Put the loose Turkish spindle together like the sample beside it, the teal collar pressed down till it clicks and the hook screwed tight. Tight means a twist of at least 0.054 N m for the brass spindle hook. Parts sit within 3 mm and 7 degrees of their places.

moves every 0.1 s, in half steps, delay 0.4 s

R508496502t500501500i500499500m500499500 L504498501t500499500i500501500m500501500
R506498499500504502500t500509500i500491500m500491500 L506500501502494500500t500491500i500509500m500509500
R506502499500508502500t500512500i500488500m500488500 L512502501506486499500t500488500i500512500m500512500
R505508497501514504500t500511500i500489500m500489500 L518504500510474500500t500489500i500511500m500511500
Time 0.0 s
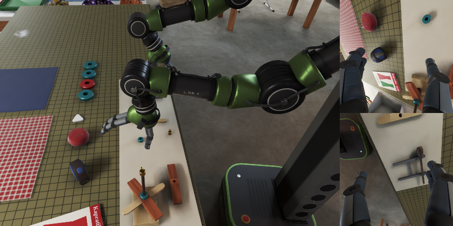C544 R495648452501600500400501507126t500425646i512574647m488574647e558563464 L473648374453588503588547495126t500575645i512426647m488426647e571589368

R505510497501518504500t500510499i500490499m500490499 L527504500513464499500t500489500i500511500m500511500
R503512495501522504500t500511500i500489500m500489500 L531506501517458498500t500489500i500511500m500511500
R503514495501526506500t500511500i500489500m500489500 L534504502517454498500t500489500i500511500m500511500
R503514495501526504500t500512500i500488500m500488500 L537506501519452497500t500489500i500511500m500511500
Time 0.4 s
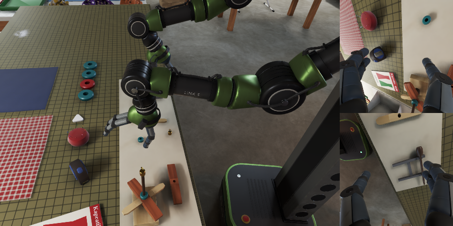C544 R495649452500600499400500509112t500435646i512564647m488564647e558563464 L473648374453588502588547500113t500566646i512436647m488436647e571589368

R505514495499526504500t500511500i500489500m500489500 L537504501517452496500t500489500i500511500m500511500
R505510495499526504500t500511500i500489500m500489500 L537504501517452496500t500489500i500511500m500511500
R507508496499526504500t500511500i500488500m500488500 L536504503517452496500t500489500i500512500m500512500
R507508498500526502500t500512500i500488500m500488500 L536502503517452496500t500489500i500512500m500512500
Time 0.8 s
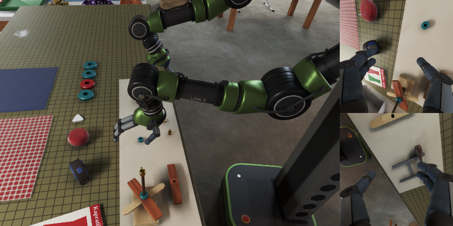C544 R494651451498600500402498519090t500445646i512553647m488553647e558563464 L477649374453588499586546520091t500555646i512447647m488447647e575593367

R507506498500526502500t500512500i500488500m500488500 L538502505519454497500t500499500i500501500m500501500
R505504497500526502500t500512500i500488500m500488500 L538500505519454497500t500489498i500508499m500508499
R507504498500526500500t500505499i500496499m500496499 L540500506519454497500t500495500i500504500m500504500
R509504498500526500500t500517495i500486497m500486497 L540498506517452498500t500488498i500509499m500509499
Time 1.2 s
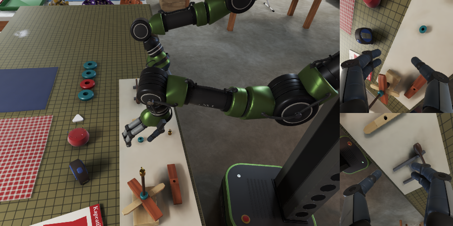C544 R494654450496600501407496535061t500460646i512538647m488538647e560567465 L483650374456590495577540550062t500540646i512461647m488461647e581597366

R509504498500524500500t500506499i500496499m500496499 L540496506517452498500t500477493i500519496m500519496
R509504496500524500500t500515495i500488497m500488497 L539496508519452498500t500501500i500501500m500501500
R507502496500524500500t500495502i500503501m500503501 L538496505519452497500
R507502496500526500500t500494502 L536498505519454497500i500491502m500491502
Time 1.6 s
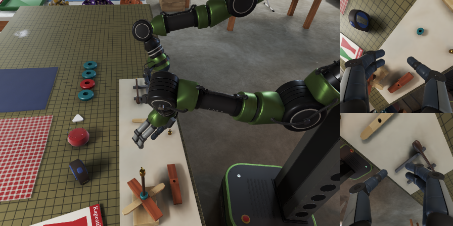C544 R494655449496600502413496548038t500472645i512527646m488527646e562570466 L489651375460591494561532572046t500532645i512468647m488468647e587601365

R507502498500526500500i500506502m500506502 L534498502519454497500
R507504498500526500500 L534500504521454499500
R507504498500524500500 L534500504521454499500
R507502498500524502500 L536500503521454497500
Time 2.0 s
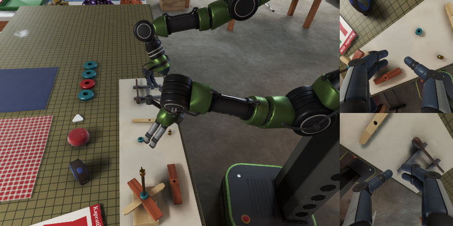C544 R495656449496600502419496558018t500483642i512519645m488519645e564573466 L494650376462592492543525587034t500526644i512474646m488474646e595605364

R507504498498526501500 L537500501519454497500
R507504496498526501500 L535500498520454495500
R505504495498526500500 L534502496520454495500
R505504495500526500500 L531502491522454493500
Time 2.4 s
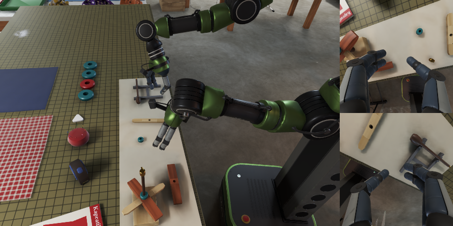C544 R495657448497600503429496570032t500475645i512524646m488524646e567577467 L500650376466594494516513598044t500531645i512470647m488470647e602608364

R505502497500526500500 L528502486520454493500
R507502496500526500500 L527502482521454491500
R507502496500526502500 L526502480521454491500
R507502496500526502500 L525504475521454489500
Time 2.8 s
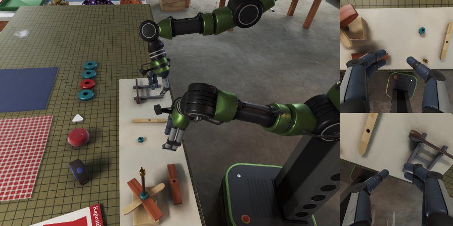C544 R495658447497600503440496580032t500475645i512524646m488524646e570580468 L506651376470595496491501600044t500531645i512470647m488470647e609610363

R507502498498526501500 L523504473521456489500
R507500498498526500500 L520504470522456487500
R507500498498526500500 L518504467520456486500
R507500496498526500500 L517504465520456484500
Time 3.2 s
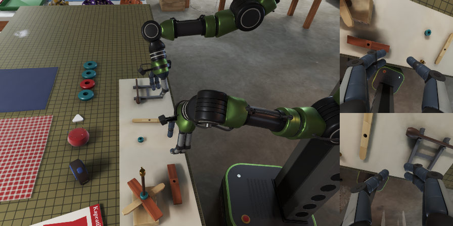C544 R496659446497600503452496588032t500475645i512524646m488524646e572584468 L510651373476597500466491593044t500531645i512470647m488470647e615611363

R507500496498526500500 L520504462520456484500
R509500498498526500500 L520504462520456484500
R509500498498524500500 L522502462520456484500
R509498498498524500500 L522502462520456484500
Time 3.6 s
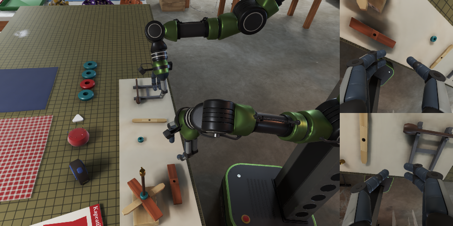C544 R496659446498600503466497594032t500475645i512524646m488524646e576587468 L513652368482598507443484581044t500531645i512470647m488470647e618612362

R509500498500524500500 L521502464520456484500
R506500499500524500500 L521504464520456484500
R506500499500524502500 L521502466520456484500
R507502498498526500500 L521502466520456486500
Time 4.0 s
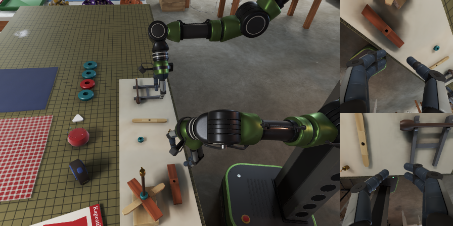C544 R497659445499600502479498598032t500475645i512524646m488524646e579590469 L516653362488598515424482562044t500531645i512470647m488470647e620612361

R507500498498526501500 L520500468520456486500
R509500498498526500500 L522500468520456486500
R511500499498526501500 L520500468520456486500
R509500498498526501500 L520500470519458488500
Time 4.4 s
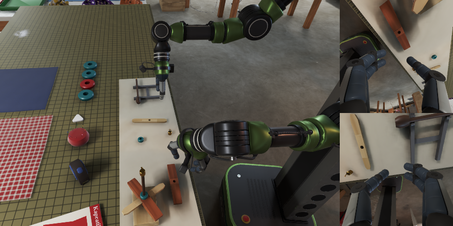C544 R498660445499600502492498600032t500475645i512524646m488524646e582593469 L519654357492597524410483539044t500531645i512470647m488470647e622613361

R511500499498524501500 L519500472519458490500
R507500498498518500500 L515500479514468493500
L512500486509480496500
hold
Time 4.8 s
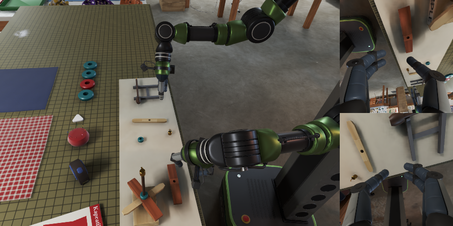C544 R499660444499600501507499600032t500475645i512524646m488524646e586595469 L522654352493594533402487514044t500531645i512470647m488470647e624613360

R504500501500502500500
R502498500
hold
hold
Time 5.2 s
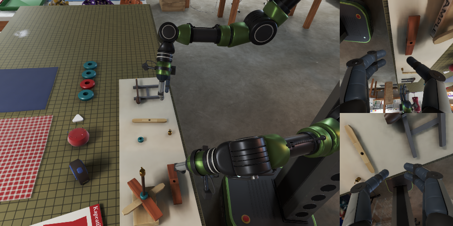C544 R500660444500600500517500599032t500475645i512524646m488524646e588597470 L524654348490591539401490497044t500531645i512470647m488470647e627613361

hold
R504498501 L503496503
R503496503
hold
R503498503 L504498501
hold
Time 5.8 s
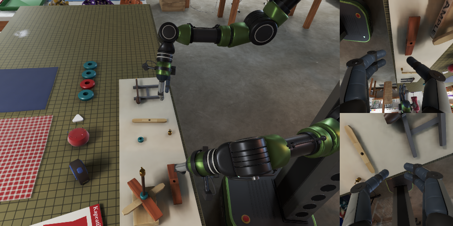C544 R500660444500600500517500599032t500475645i512524646m488524646e589597469 L524654348490591539401491496044t500531645i512470647m488470647e627613361

hold
hold
B501499502
B509496512
R502498500 B521490529
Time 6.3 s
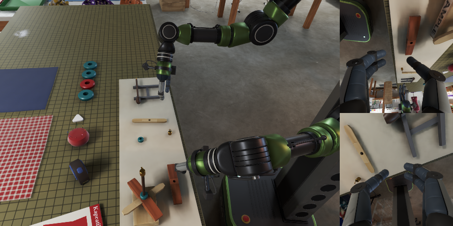C544 R500660444500600500517500599032t500475645i512524646m488524646e589598470 L525654348490591539401491496044t500531645i512470647m488470647e627613361

B534484547
B541480556
B541480556
B534484547
L506496499500500500500 B522490531
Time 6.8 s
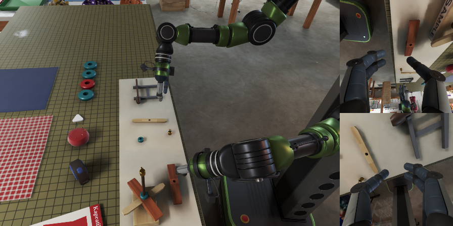C544 R497659440499600500514500599032t500475645i512524646m488524646e583598469 L525653345488591539401490493044t500531645i512470647m488470647e625613362

hold
hold
hold
hold
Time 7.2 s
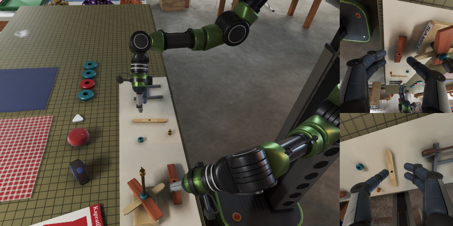C544 R477661424500600500498500600032t500475645i512524646m488524646e561597465 L519654335483592536403491478044t500531645i512470647m488470647e619613366

hold
hold
hold
hold
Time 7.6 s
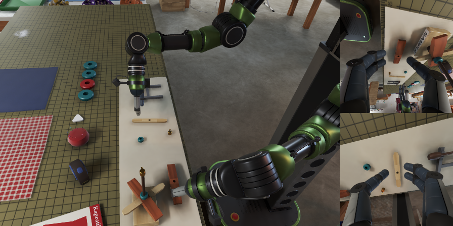C544 R478659420499600500496500600032t500475645i512524646m488524646e559598464 L522653332482591536404490475044t500531645i512470647m488470647e618613366

hold
hold
hold
hold
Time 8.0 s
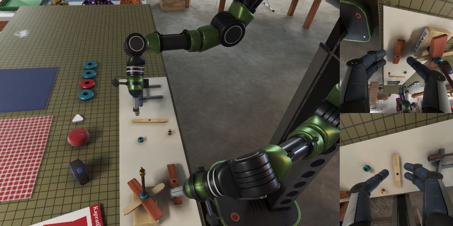C544 R476660421500600500496500600032t500475645i512524646m488524646e558597464 L520654332482591536403491476044t500531645i512470647m488470647e618613366

hold
R499524504 L489530510499496496500
R501546506 L482556516496494493500
R502556507 L473566524
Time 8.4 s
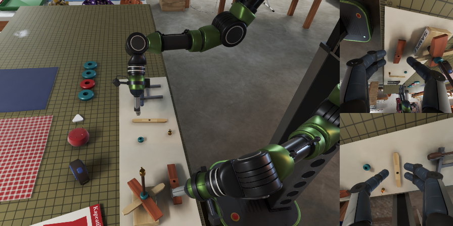C544 R477660421499600500496500600032t500475645i512524646m488524646e558598464 L521654332482591536403491476044t500531645i512470647m488470647e618613366

R501546504 L471556528
R501528502 L476534521
hold
hold
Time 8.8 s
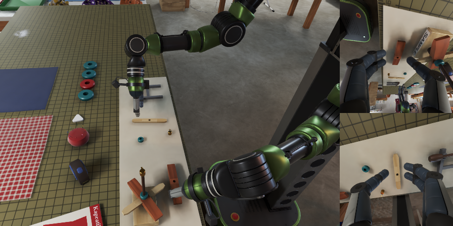C544 R476663421500600500496500600032t500475645i512524646m488524646e558597464 L519657333483592536404492474044t500531645i512470647m488470647e617613366

hold
hold
hold
R502514500 L498520508
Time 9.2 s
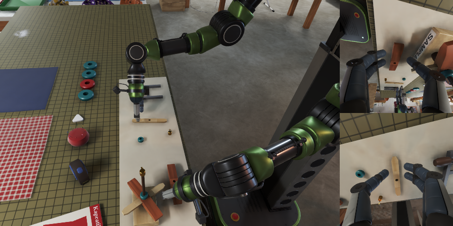C544 R476669421500600500496500600032t500475645i512524646m488524646e557597464 L515665336484593534404494473044t500531645i512470647m488470647e615613365

R500528500 L495540513500498498500
R500534498 L494548517
R500530498 L494540515
R500520498 L497528512
